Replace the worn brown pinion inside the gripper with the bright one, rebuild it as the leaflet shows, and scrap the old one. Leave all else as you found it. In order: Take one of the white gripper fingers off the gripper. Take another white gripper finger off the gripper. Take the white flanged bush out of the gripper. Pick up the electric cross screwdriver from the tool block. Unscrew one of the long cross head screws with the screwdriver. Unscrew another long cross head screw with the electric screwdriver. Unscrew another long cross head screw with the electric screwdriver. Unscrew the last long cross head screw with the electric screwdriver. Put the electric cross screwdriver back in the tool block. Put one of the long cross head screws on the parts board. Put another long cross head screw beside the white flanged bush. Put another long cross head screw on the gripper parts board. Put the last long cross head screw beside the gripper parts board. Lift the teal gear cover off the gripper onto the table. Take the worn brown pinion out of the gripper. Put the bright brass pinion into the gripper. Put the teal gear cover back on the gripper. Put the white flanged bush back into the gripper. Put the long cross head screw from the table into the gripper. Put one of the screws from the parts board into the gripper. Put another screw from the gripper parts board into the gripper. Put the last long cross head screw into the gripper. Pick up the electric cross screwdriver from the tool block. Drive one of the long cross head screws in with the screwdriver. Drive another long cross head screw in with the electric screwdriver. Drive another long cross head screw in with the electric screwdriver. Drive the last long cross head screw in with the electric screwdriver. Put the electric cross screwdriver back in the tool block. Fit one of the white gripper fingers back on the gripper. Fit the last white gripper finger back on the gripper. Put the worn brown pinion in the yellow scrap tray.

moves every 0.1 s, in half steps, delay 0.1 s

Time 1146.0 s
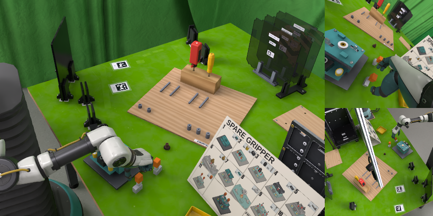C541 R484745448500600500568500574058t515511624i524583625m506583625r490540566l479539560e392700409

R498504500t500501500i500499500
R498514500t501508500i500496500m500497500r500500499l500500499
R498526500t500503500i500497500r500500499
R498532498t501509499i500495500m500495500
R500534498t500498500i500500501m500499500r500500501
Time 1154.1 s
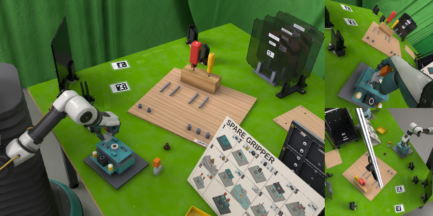C541 R455736483500600500568500573029t515525624i524569625m506569625r490542556l478541551e374721436

R498504498
R496504499
R496504501
R498502500
hold
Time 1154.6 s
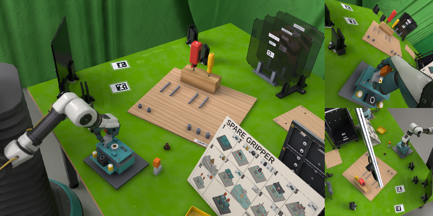C541 R454737482500600500568500573029t515525624i524569625m506569625r490542556l478541551e373720434

hold
hold
Rt503524492r500501500
hold
R498498502
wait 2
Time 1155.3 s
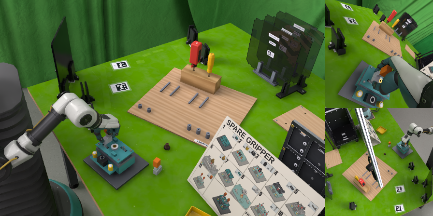C541 R454737482500600500568500573029t516525624i524569625m506569625r490543556l478541551e373720434

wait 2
R500498500
R500500500
R498502500
R498502502
R498502502
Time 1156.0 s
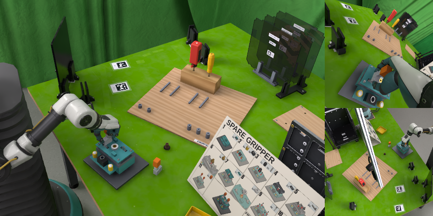C541 R454738481500600500568500573029t516525624i524569625m506569625r490543556l478541551e372720434

R500504502
R500504502
R498504502
R498504502t502523493i498487496
hold
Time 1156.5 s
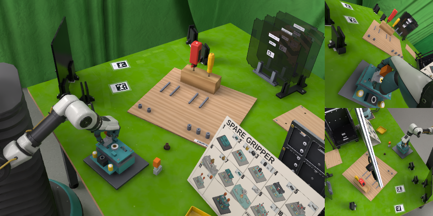C541 R454740481500600500568500573029t516525624i524569625m506569625r490543556l478541551e372721434

R500502502
R500504502
R498504502
R498502502
R498502500
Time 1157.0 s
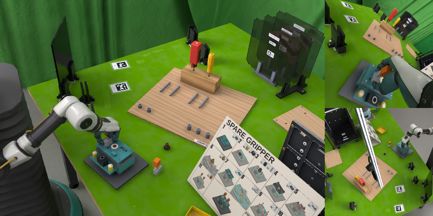C541 R454741482500600500568500573029t516525624i524569625m506569625r490543556l478541551e371721434

R498502500
R498504500
R498506502
R498506502
R498496500
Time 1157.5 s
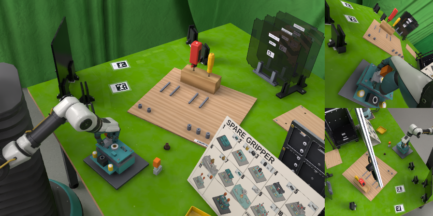C541 R454742482501600500568499573029t516525624i523569625m506569625r490543556l478541551e371721434

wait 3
Rt501524493
hold
hold
R498502500
R498506500
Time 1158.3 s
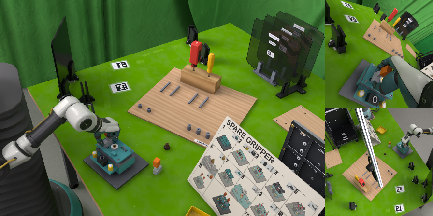C541 R454741481500600500568500573029t516525624i523569625m506569625r490543556l478541551e371721434

R498508500
R498508500
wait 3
R498508500
hold
hold
R498506500
R498504500
R500502500
hold
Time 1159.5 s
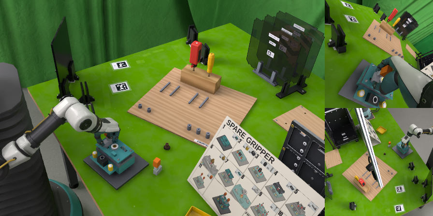C541 R454742481501600500568499573029t516525624i523569625m506569625r490543556l478541551e371721434

R500502500
R498500500t500524493
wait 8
R500498500
R498496500
R498494502
R498494502
R498492502
